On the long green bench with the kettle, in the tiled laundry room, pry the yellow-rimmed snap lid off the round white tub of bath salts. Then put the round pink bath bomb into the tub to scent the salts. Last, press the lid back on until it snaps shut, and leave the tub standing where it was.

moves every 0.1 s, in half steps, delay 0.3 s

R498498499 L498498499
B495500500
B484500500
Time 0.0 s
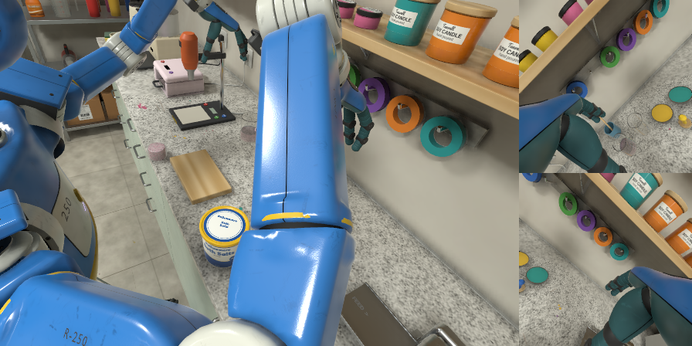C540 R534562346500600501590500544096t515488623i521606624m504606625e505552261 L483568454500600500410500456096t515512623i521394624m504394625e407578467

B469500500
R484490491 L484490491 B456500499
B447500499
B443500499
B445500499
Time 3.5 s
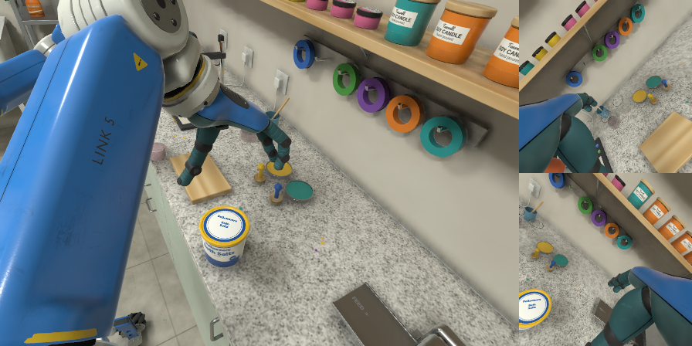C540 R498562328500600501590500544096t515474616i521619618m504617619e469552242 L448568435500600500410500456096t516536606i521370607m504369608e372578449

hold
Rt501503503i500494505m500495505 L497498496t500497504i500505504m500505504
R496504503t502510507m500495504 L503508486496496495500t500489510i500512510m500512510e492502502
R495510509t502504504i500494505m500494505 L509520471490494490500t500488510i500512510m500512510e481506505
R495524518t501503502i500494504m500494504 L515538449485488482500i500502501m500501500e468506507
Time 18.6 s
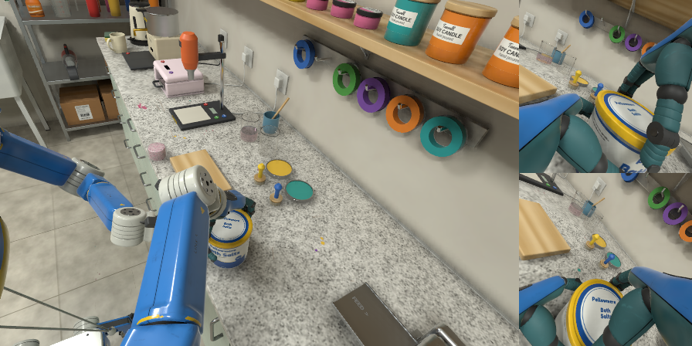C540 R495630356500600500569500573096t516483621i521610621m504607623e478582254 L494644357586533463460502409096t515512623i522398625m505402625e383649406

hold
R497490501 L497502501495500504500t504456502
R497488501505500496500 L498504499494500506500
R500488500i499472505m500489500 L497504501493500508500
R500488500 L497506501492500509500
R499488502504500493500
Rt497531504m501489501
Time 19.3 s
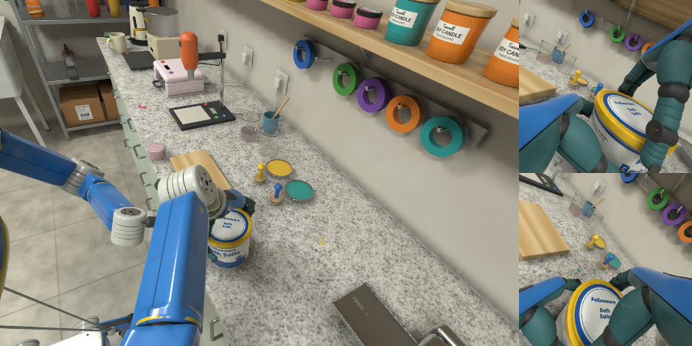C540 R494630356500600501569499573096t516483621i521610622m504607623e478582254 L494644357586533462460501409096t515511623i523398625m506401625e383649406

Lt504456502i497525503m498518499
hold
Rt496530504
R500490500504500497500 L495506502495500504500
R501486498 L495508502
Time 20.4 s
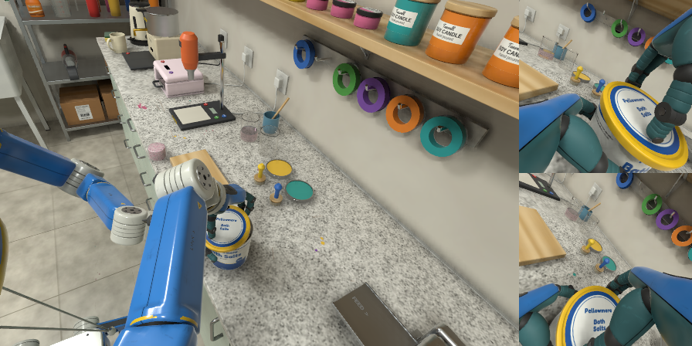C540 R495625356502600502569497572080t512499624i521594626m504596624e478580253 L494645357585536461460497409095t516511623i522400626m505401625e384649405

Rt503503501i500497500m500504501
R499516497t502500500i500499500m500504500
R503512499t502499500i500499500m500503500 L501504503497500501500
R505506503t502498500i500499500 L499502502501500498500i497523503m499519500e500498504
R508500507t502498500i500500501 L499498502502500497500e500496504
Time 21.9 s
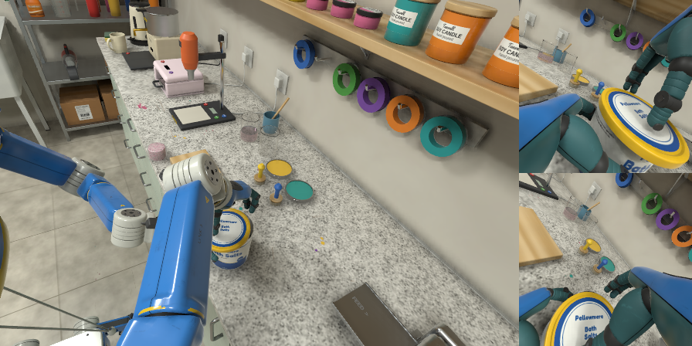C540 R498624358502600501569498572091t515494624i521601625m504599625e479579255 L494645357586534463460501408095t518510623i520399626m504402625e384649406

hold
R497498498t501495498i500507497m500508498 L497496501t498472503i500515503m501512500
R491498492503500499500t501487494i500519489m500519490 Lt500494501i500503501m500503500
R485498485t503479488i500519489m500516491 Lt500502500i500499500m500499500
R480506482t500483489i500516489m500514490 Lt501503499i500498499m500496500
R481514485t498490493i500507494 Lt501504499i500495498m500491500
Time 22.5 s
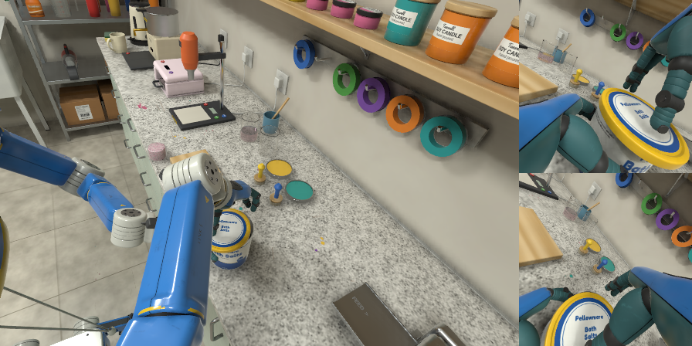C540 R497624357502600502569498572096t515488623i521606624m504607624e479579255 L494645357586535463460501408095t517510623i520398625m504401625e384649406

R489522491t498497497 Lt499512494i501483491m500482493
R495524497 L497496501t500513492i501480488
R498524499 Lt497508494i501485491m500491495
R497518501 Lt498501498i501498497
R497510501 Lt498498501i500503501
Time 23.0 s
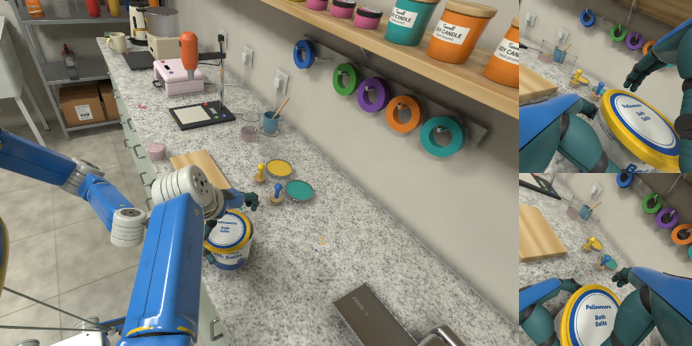C540 R494628354502600503569497572096t515468611i521625612m504625613e478581251 L494645357586534463460501408096t517521619i520389622m504388622e384649406

R497502501501500498500
Lt500499500
Lt500499500
Rt500501501i500497502m500498502
R501500503t500505504i500495504m500495504
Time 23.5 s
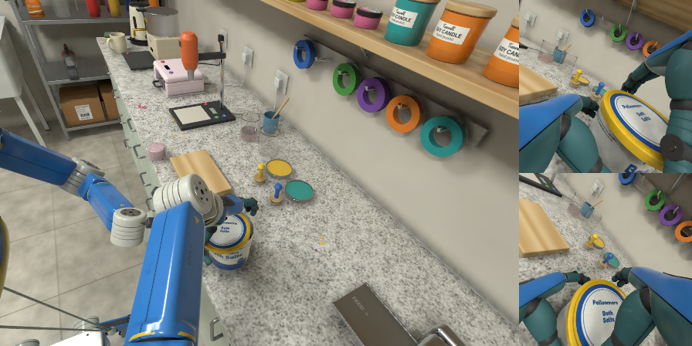C540 R494631354502600503569496572096t515468611i521625612m504625613e478583251 L494645357586534463460501408096t515524616i521383617m504382619e384649406

R508504507
R507504508t500503502i500499500m500499500
Rt500503502i500497501m500499500
hold
Rt500503502i500497502
Rt500503501m500498501
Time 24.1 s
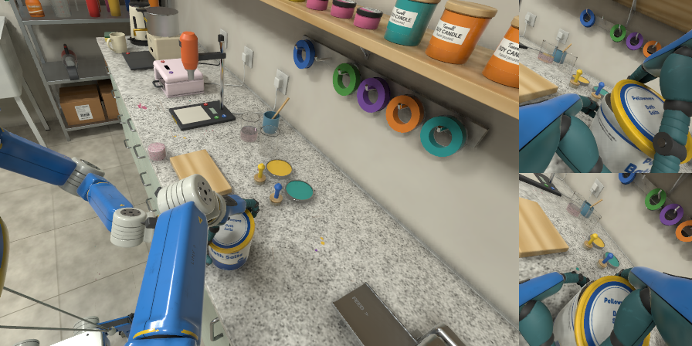C540 R496632355502600503569496572096t515472614i521620615m504621616e478584252 L494645357586534463460501408096t515523617i521383617m504382619e384649406

R498496499t500502501m500499501
R498490499t500500499i500500499m500501500
R501484498t500498499i500502498m500502498
R508484493
R510488490m500501499
R507494492i500502500m500501500
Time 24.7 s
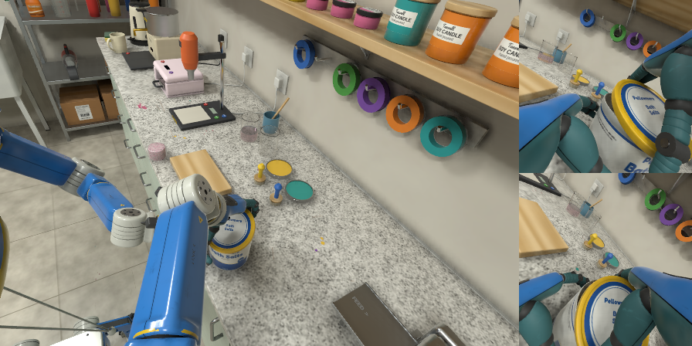C540 R496632355502600503569496572096t515474615i521617616m504620617e478584252 L494645357586534463460501408096t515523617i521383617m504382619e384649406

Rt500499499i500502499m500501500
Ri500502499m500501500
hold
Rt500498499i500502499m500502499
R496496500502508501500t500498499i500502499
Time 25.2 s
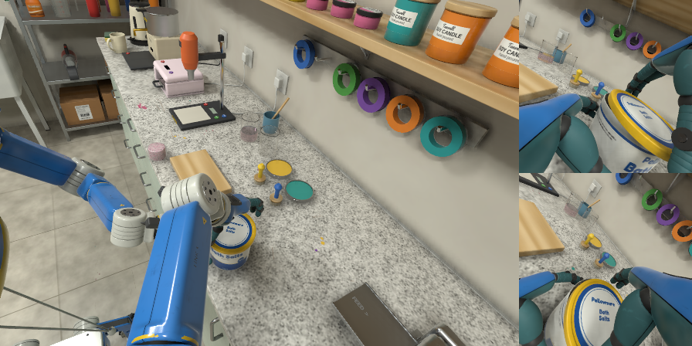C540 R498630353502600503569496572096t515472613i521621614m504622615e477583250 L494645357586534463460501408096t515523617i521383617m504382619e384649406

R496496500505520503500
R494496499505526503500m500501499
R494496499505530503500
R494496499505530503500e503502511
R494498499507530504500
R496500500507530504500
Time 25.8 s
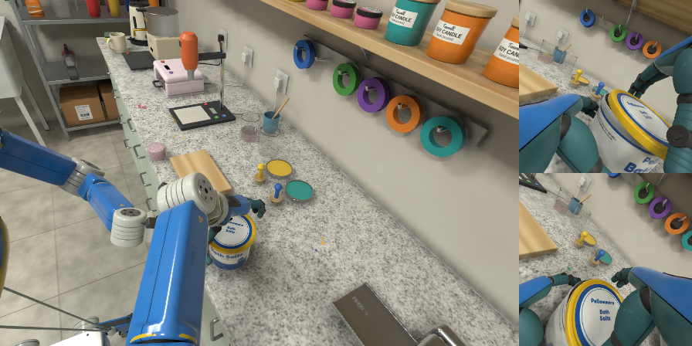C540 R497630353501600506577496564096t515470612i521623613m504624614e478583251 L494645357586534463460501408096t515523617i521383617m504382619e384649406

R497506501505528503500
R496506503503518502500
hold
hold
hold
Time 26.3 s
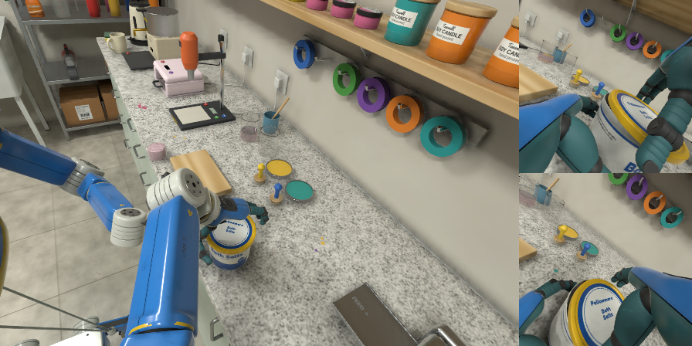C540 R497630353500599511591496541096t515470612i521624613m504625613e478585254 L494645357586534463460501408096t515523617i521383617m504382619e383649406

R502496501t500505503i500491506m500492506
R504496500t500512508i500487509m500488509
Rt500512507i500487508m500488508
Rt500505503i500488507m500487507
Rt500498497i499496501m500500499
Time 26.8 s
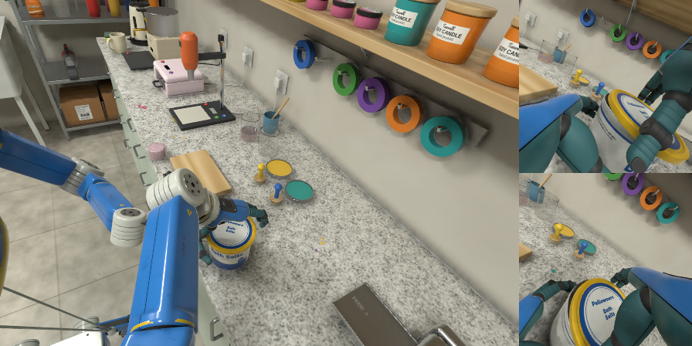C540 R497631354500599512592496538096t515472614i521619616m504621616e478586254 L494645357586534463460501408096t515523617i521383617m504382619e383649406

Rt500499498i499496501m500502498
Rt500502500i499496500
Ri500498500
Rt500504502i500494502m500496502
R499496502t500507503i500494502
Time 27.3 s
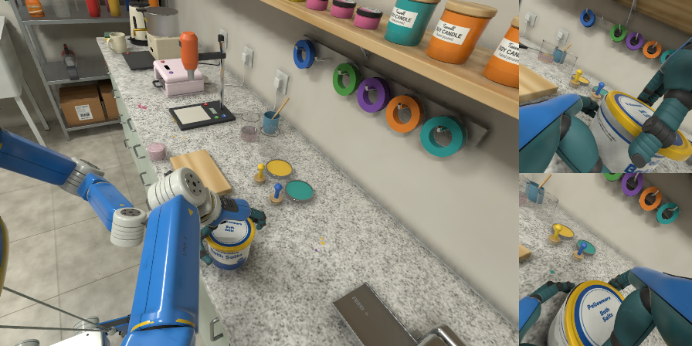C540 R498630354500599512592495538096t515474615i521613621m504612621e478585254 L494645357586534463460501408096t515523617i521383617m504382619e383649406

R498492499t500507503i500493503m500496502
R498486499497502498500t500507503i500493503m500497501
R496478500494502494500t500507502i500492503m500497501
R495474502491500492500t500507503i499491504m500496502
R495468504487500490500i499489504m500495502
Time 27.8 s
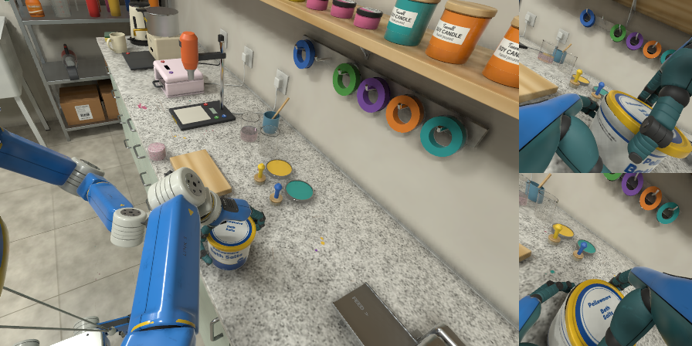C540 R498630353500599512592496538096t515481618i521610622m504609623e478585254 L494645357586534463460501408096t515523617i521383617m504382619e383649406

R495472504489500491500t499508503i499487505
R496484503
Rt499510503i499486505m501494501
hold
Rt499511502i498487504m501491501
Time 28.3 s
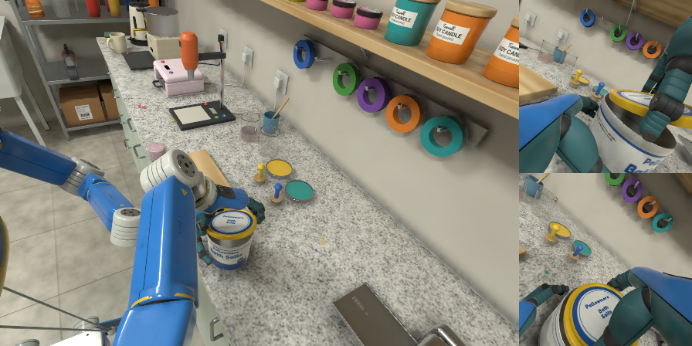C540 R497624354507600503592493538096t516483620i522611622m504609624e479581258 L494645357586534463460501408096t515523617i521383617m504382619e384649406

L495496502
R498494499506500501500t499513503i498486504e497496489 L481486505504504505500e500500500
R499488497515498502500i498484505m502489502 L464476512510508510500e492486535
R498482495522498501500t499513503i498483505 L446466527518512517500e488468562
R496480495529498502500t499515503m502488501 L434462544522516522500e481454579
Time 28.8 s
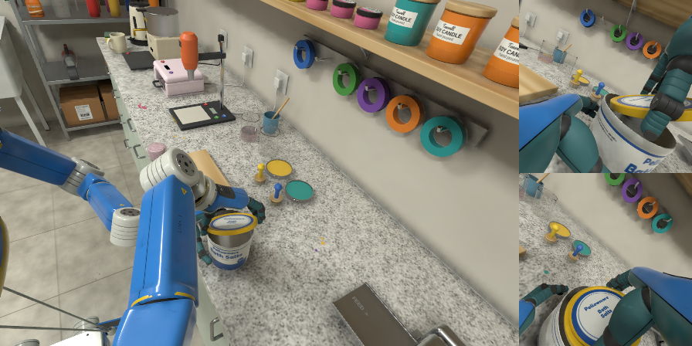C540 R497624354506600504592493538096t515485621i522611622m503610624e479581259 L493645357586535463460501408096t515523617i521383617m504382619e383649406

R498480495532498504500 L432468565525516525500e465446588
R502482492532496504500t499517503i498482505m502487501 L435478583525516525500e453434593
R514486483532496504500 L439486589522518526500e441426593
R526492471532496504500 L439490589522518526500e433420586
R533494461532498504500 L439488592523516524500e427410578
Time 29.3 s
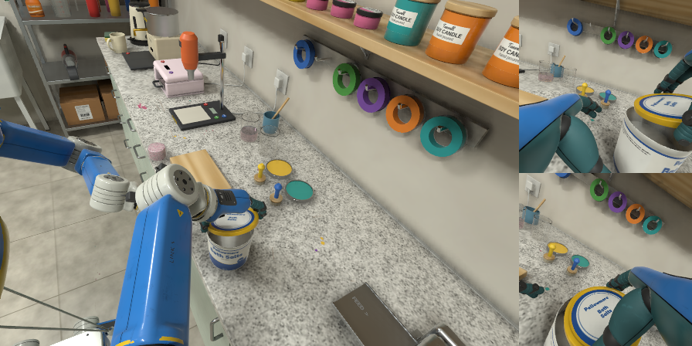C540 R498620353504596527592486537096t515484621i522610622m503609624e477582248 L478638368573556461449509415096t515523617i521383617m504382619e378641422

R536496456530498503500 L441488593523516524500e423402567
R543498451522498501500 L444486592525516525500e424394558
R550500448513498501500 L444484592525516525500e424390547
R555504446 L445484595523516524500e422388532
R557506443 L442486596523518524500
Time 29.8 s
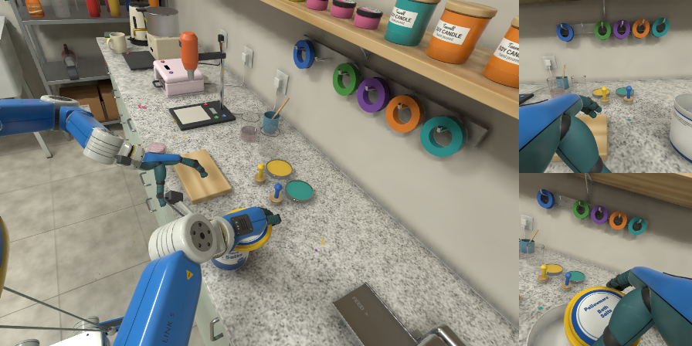C540 R506618345499586552591480535096t515485621i522610622m504609624e469585231 L462637393553578466434512426096t515523617i521383617m504382619e360619443

R556506440t498516503i497481505m502486502 L443490594523518524500
R556508442 L442492591522516526500
R548506451501502498500 L442490591522516526500
R536504465 L441488593525516525500
R520500481 L440488590525516525500
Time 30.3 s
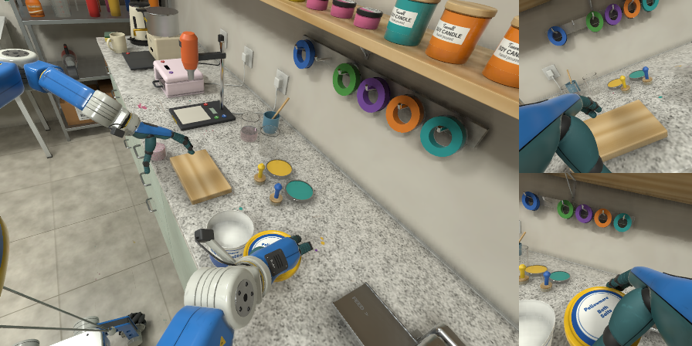C540 R520620331499584555591479535096t515485621i522610623m504609624e462581221 L447635418529593478421510440096t515523617i521383617m504382619e339590450

L443490585523516524500
L456492571519514520500
L465492554515510515500
Rt497516503i498482505m503485502 L481494530
hold
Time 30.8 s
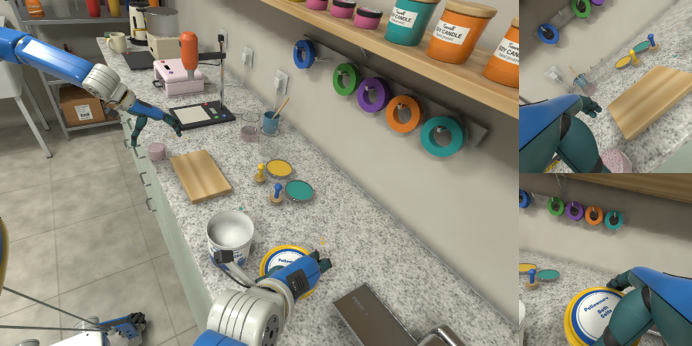C540 R527621325499583555591478534096t515484621i522610623m503609624e461580219 L431633441506600495412503453096t515523617i521383617m504382619e326570446

hold
hold
hold
hold
L497498496
Rt500516503i497483505
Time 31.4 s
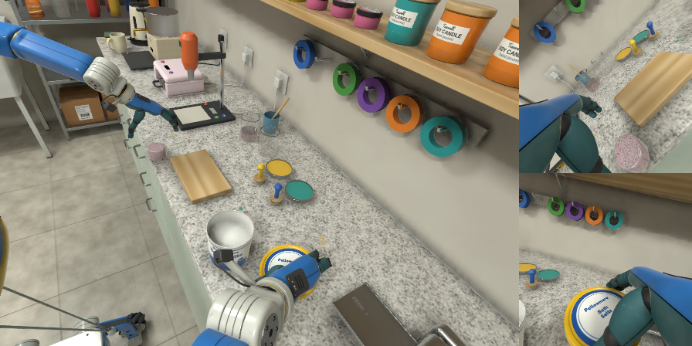C540 R527621325500583555591478534096t514484621i522610623m504609624e461580219 L428632447501600500410500456096t515523617i521383617m504382619e324566445

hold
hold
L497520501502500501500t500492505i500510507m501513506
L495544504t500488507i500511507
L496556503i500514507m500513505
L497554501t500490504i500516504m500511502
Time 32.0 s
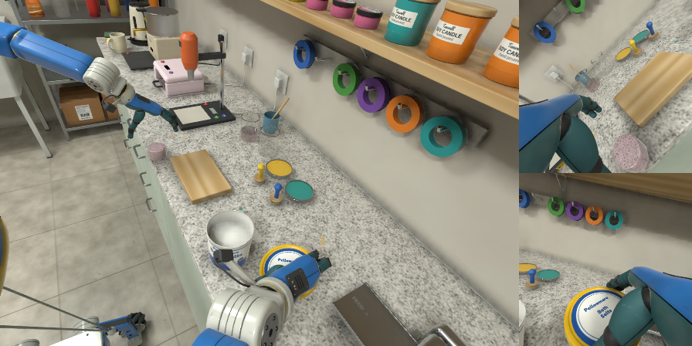C540 R527621325500583555591478534096t515485621i522610623m504609624e461580219 L428632447501600500410500456096t515523617i521383617m504383619e324566445

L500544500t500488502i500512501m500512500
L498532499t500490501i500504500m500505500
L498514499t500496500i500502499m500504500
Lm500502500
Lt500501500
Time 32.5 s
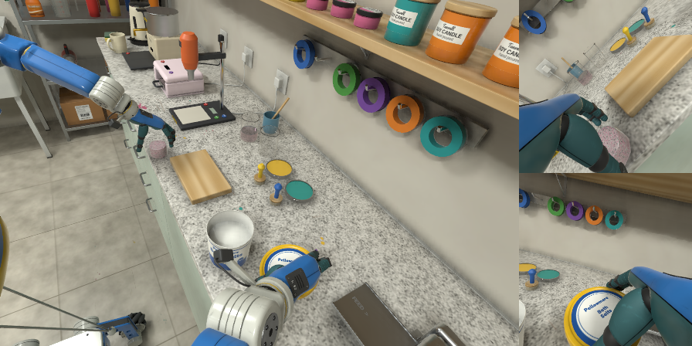C540 R527621325500583555591478534096t515485621i522610623m504609624e461580219 L428646447500600500410500456086t515506625i521405626m504404625e326573447

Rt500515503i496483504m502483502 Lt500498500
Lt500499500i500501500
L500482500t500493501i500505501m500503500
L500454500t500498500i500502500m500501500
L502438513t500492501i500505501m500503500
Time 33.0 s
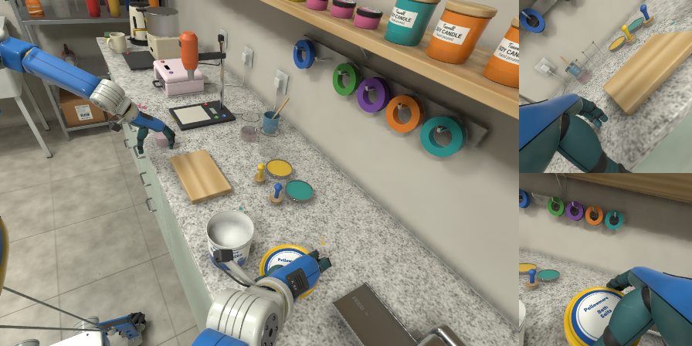C540 R527621325500583555591478534096t515484621i521610623m504609625e461580219 L428647447500600500410500456081t515502625i521407625m504406625e326574447

L503442536t500501499i500497500m500499500
Rt497515503m502485502 L503464557
R498498499 L499492571m500498500
L496518560
L493538533
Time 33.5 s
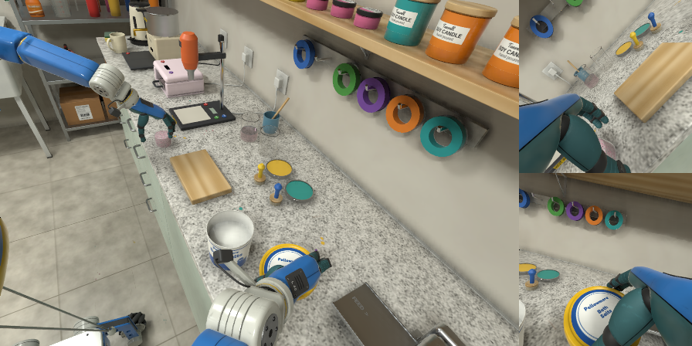C540 R527621325500583555591478534096t516484621i521610622m504609625e461580219 L429636452500600501410500456073t515497625i521409626m504408625e325569446

L495546509
L497544498
L497528498
hold
L498500499
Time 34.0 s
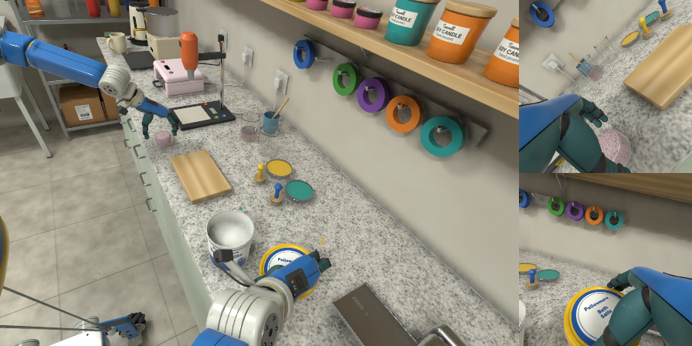C540 R527621325500583555591478534096t515484621i521610622m504609625e461580219 L428644462500600500410500456078t515500624i521407626m504407625e325572446

hold
hold
Rt496515503i498484505 L501500510498502499500
L503502520
L500502516
hold
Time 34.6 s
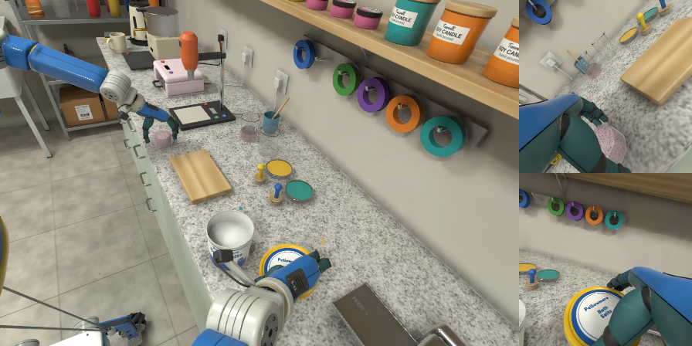C540 R527621325500583555591478534096t515484621i521610622m504609625e461580219 L428647462500600500410500456078t515500624i521407626m504407625e326574447

hold
hold
Rt500515503m502484502 Lt500494500i500503500m500505500
hold
Lt500494500i500503500m500505500
Lt500494500i500503500m500505500
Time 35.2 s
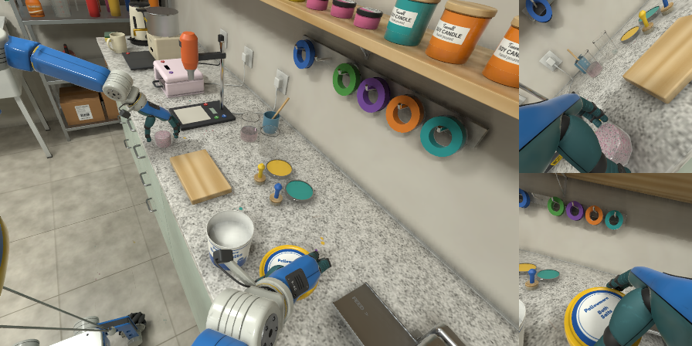C540 R527621325500583555591478534096t513484621i521610623m504609625e461580219 L428648465500600499410500457078t515500624i521407626m504407625e326575447

L498496499t500495500i500504500m500505500
Lt500495500m500505500
Lt500495500i500504500m500505500
Lt500496500i501504500m500505500
Lt500496500m499500500
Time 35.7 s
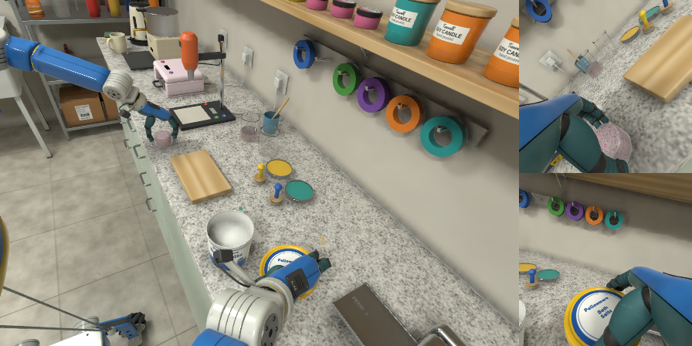C540 R527621325500583555591478534096t514484621i521610623m504609625e461580219 L428648465500600499410500457061t515490624i521413626m504415625e326575447

Lt500496500i500504500m500499500
Lt500501500i500505500
hold
Li500505500
Lt500496500i500502500m500501500
Lt500488499i500506499m500504499
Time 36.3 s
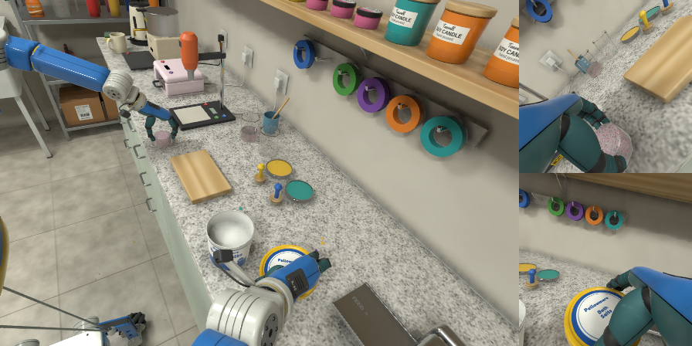C540 R527621325500583555591478534096t514484621i521610623m504609625e461580219 L428648465500600499410500457053t515486624i521419626m504417625e326575447

Lt501481497i499510498m500506499
L498488499t501482497i499511498m500506499
L499470502t501483497i499512498m500509499
L499440502t500487498i500508499m500512498
L499408497t500490498i500506499m500508499
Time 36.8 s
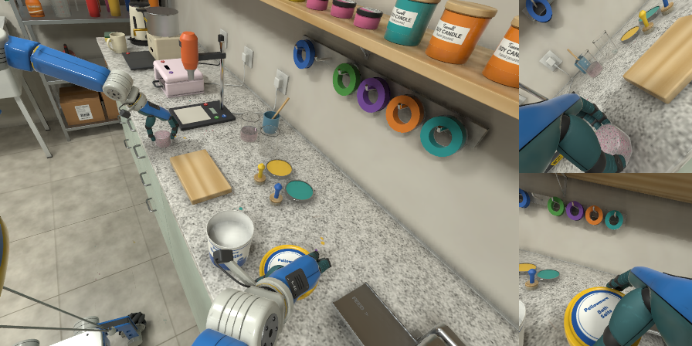C540 R527621325500583555591478534096t514484621i521610623m504609625e461580219 L428648465500600499410500457047t515483624i521423625m504419625e326575447

L499390493t500492499i500506500m500505500
L499502497t499507503i501499502m500501502
Rt500514503i497485504 L497548501t499507504i501498502m500502502
Lt499505503i500501501m500503501
Lt500498501m500505500
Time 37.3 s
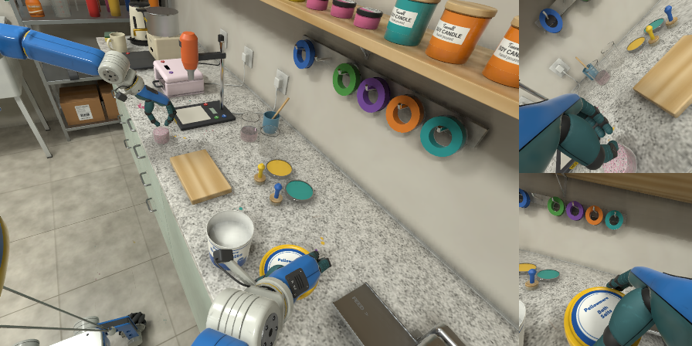C540 R527621325500583555591478534096t514484621i521610623m504609625e461580219 L429631465501600500410500456014t516463621i520437623m504430624e324567445

Lt500495500i500504500m500505500
Lt500495500i500504500m500505500
Lt500495500i500504500m500505500
Lt500496500i500504500m500505500
Lt500495500i500504500m500505500
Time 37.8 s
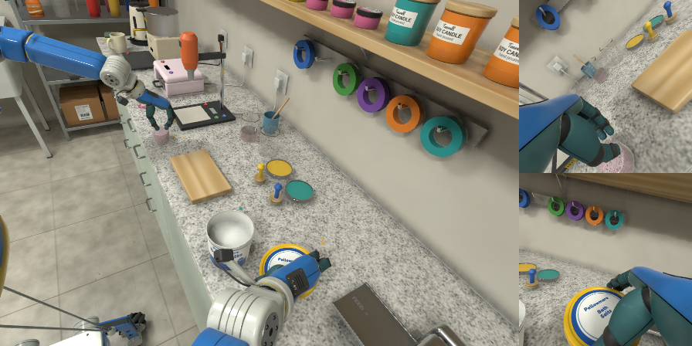C540 R527621325500583555591478534096t516484621i521610622m504609625e461580219 L428637466500600499410500457015t516467625i521439625m504435625e325570446

Lt500495500i500504500m500505500
L496496503t500511500i500491500m500493500
L490494513t499524500i500478500m500484500
L483496522502498501500t500535500i500472501m500470500
Rt497514503 L481502526t500530500i500471500
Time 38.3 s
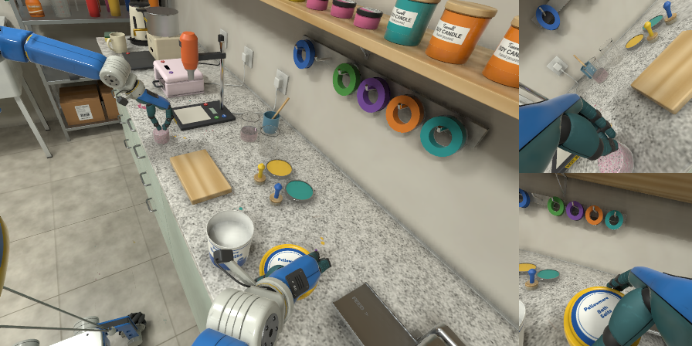C540 R527621325500583555591478534096t516484621i521610622m504609625e461580219 L428637466500600499410500457001t516460625i521445625m504443626e325570446

L484512525t500519499m500480499
L489526515
L494538506
L499542502m500498500
L500536500
